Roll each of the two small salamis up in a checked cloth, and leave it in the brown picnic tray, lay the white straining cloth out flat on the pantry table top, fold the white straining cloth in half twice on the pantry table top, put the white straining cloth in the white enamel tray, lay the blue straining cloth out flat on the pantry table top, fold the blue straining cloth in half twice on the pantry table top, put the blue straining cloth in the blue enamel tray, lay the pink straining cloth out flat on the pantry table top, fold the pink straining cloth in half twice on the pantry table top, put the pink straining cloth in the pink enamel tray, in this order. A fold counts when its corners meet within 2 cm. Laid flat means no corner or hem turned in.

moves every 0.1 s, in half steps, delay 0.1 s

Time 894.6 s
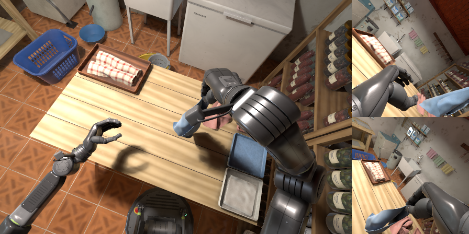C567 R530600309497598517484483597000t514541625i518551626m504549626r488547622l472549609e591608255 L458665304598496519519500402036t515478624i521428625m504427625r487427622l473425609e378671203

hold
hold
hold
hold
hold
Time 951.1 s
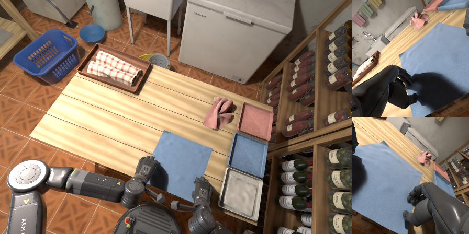C567 R543711249501600503536497593029t515525624i521569625m504569625r487570622l473571609e596676176 L490711269500600503464503407029t515474625i521430626m504431625r487430622l472429609e405646257

R494502483t500496501 L494502483
L495502490t500504500
hold
hold
hold
hold
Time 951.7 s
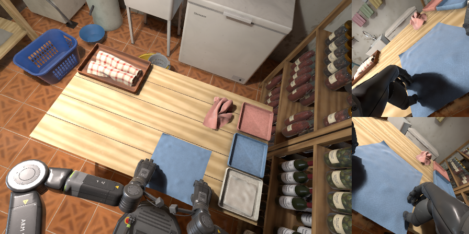C567 R542711246501600503536497593030t515524624i521569625m504569625r487570622l473571609e596676175 L489711266499600503464502407031t515476624i521430626m504431625r487430622l472429609e404646257

R498490496503500500500t500491500i500505500m500505500r500505500l500505500 L497490497503500500500t501508500i500495500m500495501r500495500l500495500
R500478494506500497500t500490500 L494478495504500498500t501509500
R498468490513500495500t500493500 L493468490510500495500t500505500
R498466485517500494500t500501500 L491466486517502494500t500499500l500498500
R495476476524498492500 L489476479525504491500
R493486472529496489500t500504500e510504471 L486486474531504487500
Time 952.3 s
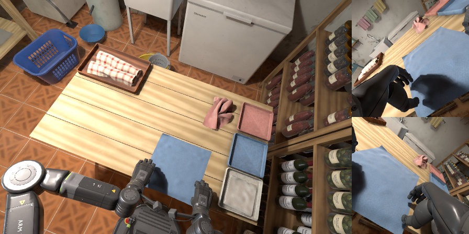C567 R542706245503599510535489593043t515516625i521574625m504574625r487575622l473576609e597676174 L488706265502600509464509407042t515483624i521426626m504426626r487426622l472424609e402645256

R492492468533496487500e510508466 L486492471532504486500
R492492471535496489500 L488492472532504486500
R492494471535496489500 L488494472532504486500
R493494472533496487500 L486494471532504486500e495530490
R493494472532496489500 L488494472532504486500
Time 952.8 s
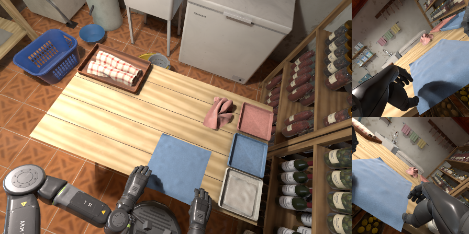C567 R540703240511593535530463588040t515519625i521574625m504574625r487575622l473576609e599679166 L485703260513593533463536414041t516481625i521425626m504426626r487425622l472423609e398652253

R493496472534496490500 L489496474533506487500
R493502472534496490500 L489504474533506485500
R493512472535496489500e497512462 L488512475533504485500
R493518475535496489500 L486518474532504483500e485556467
R493522475535496492500 L488522475532506483500e479560458
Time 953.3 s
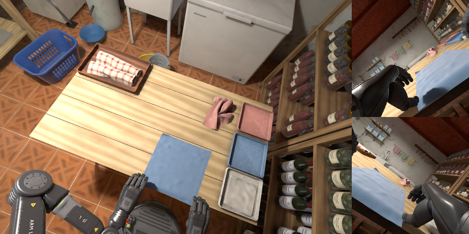C567 R538703232519575564522434572040t515519625i521574625m504574625r487575622l473576609e599683156 L482703254527575560467566432041t516481625i521425626m504426626r487425622l472423609e397661249

R493524475535494492500 L486526476531506485500e477556457
R493524472535494492500 L489526476532506483500e484552458
R493524475534496490500 L489524476532506483500e487548458
R494528480534496490500 L491528478532506483500e491546459
R495534493532496492500 L497534489531504485500e500546465
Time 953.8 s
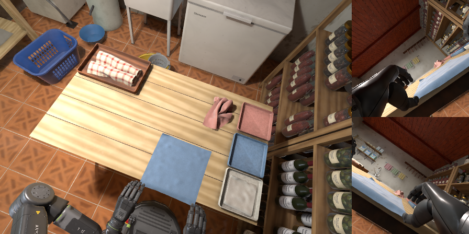C567 R537707227521553582514415551040t515519625i521574625m504574625r487575622l473576609e596687148 L480708248539554575474584452041t516481625i521425626m504426626r487425622l472423609e392675239

R498538509528498493500 L504538501526502486500e510544468
R505528527518500495500 L512528522517500491500e509530478
R511512538510500498500 L517514535507500495500e507512493
R513502536 L515502533
R511500526 L512498525
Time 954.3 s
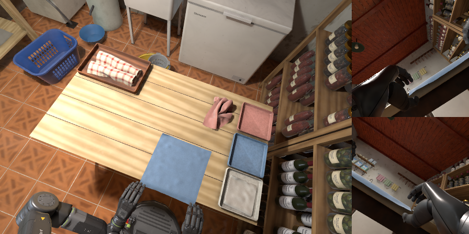C567 R537714229522531593507405530040t515519625i521574625m504574625r487575622l473576609e592691151 L481715250545532583483595473040t516481625i521425626m504426626r487425622l472423609e393684232

R505500513 L506498514
R502500504
hold
hold
hold
hold
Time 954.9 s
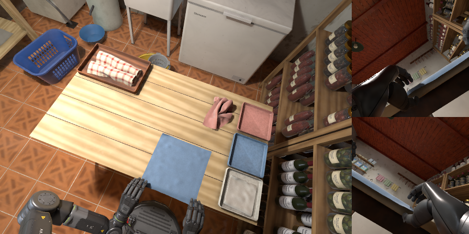C567 R538714233521531593507405530040t515519625i521574625m504574625r487575622l473576609e592691153 L482715253545532583483595472040t516481625i521425626m504426626r487425622l472423609e394683233

R503500503 L500500503
hold
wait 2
R503498503 L503498503
R504496504 L503496506
R504492504 L502492507
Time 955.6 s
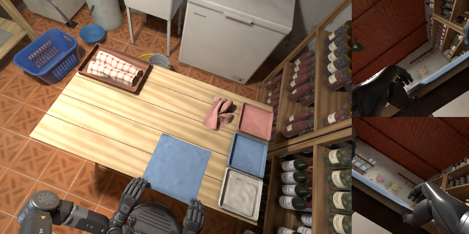C567 R539715233521531593507405530040t515519625i521574625m504574625r487575622l473576609e592690153 L483715254545532583483595472040t516481625i521425626m504426626r487425622l472423609e394683233

R506490503 L500488506
R504488501 L499488504
R506486500 L499488501
R503488500 L499490501
R503492500 L499492501
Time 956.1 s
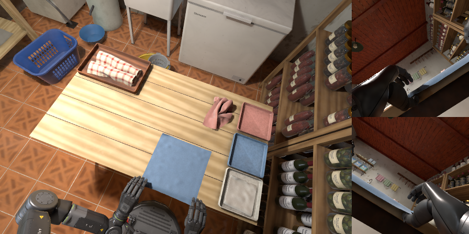C567 R540712234521531593507405530040t515519625i521574625m504574625r487575622l473576609e594689152 L483712254545532583483595472040t516481625i521425626m504426626r487425622l472423609e393682234

hold
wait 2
Rt500506500i500495500m500496500r500494500l500495500 Lt499494500i500506500m500506500r500505500l500505500
R500500500
Ri500495500m500496501r500494500l500495500 Li500506500m500506500r500505500
Rt500505500i500495500m500496501r500494500l499495500 Lt500495500i500506500m500506500r500505500l500505500
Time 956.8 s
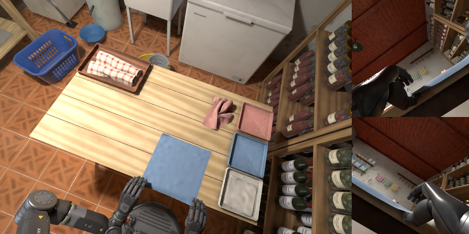C567 R540711234521531593507405530032t515523625i521571625m504571625r487570622l473573609e594689152 L482712255545532583483595472032t515477625i521430626m504430626r487429622l472427609e393681234

Rt500505500i500495500m500495500r500494500l499495500 Lt500496500i500506500m500506500r500505500l500505500
Rt500506500i500495500m500494500r500494500l500495500 Lt500495500i500506500m500506500r500505500l500505500
Rt500506500i500495500m500494500r500494500l500495500 Lt500495500i500506500m500506500r500506500l500505500
Rt500507499i500495500m500495500r500494500l500495500 Lt500495500i500506500m500506500r500506500l500505500
Rt500508499i500495500m500494500r500494500l500495500 Lt500494500i500506500m500506500r500506500l500505500
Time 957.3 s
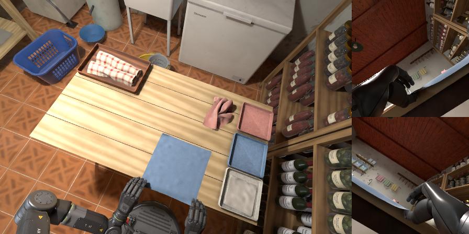C567 R540711233521531593507405530021t515528625i521563625m504564626r487562622l473566609e594689152 L482712254545532583483595472018t515472625i521438626m504439626r487436622l472433609e393681234

Rt500508499i500495500m500494500r500494500l500495500 L501498501t500494499i500507499m500506499r500506500l500506500
Ri500494500m500494500r500494500l500495500 Lt500493499i500507499m500506499r500506500l500506500
Rt500508500i500494500m500494500r500494500l500495500 Lt500493500i500506500m500506500r500506500l500506500
Rt500508499i500494499m500494499r500494499l500495500 Lt500494500i500504500m500505500r500506500l500506500
Rt500509499i500494500m500494500r500494499l500495500 Lt500493499i500505499m500505500r500506500l500506500
